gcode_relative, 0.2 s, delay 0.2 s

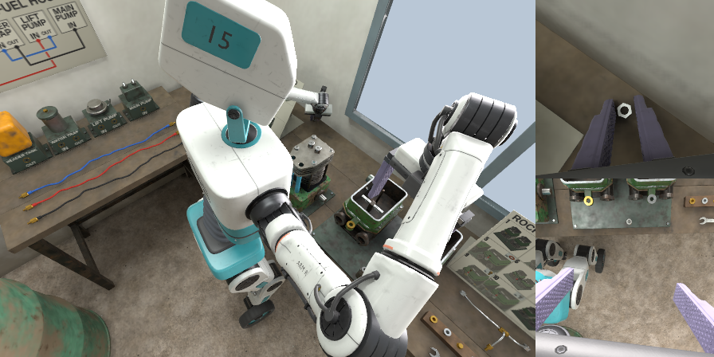R 247 -365 536, 0 0 -100, 0 -100 0, 128. L 670 400 17, 30 41 -86, 81 -58 0, 25. Base. Camera -118 -462 1036, 29 51 -81, 87 -49 1

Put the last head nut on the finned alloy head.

T2 G91 G1 X-0.1 Y-0.3 Z-0.4 A0.4 B-0.2 C0.0 S0.0
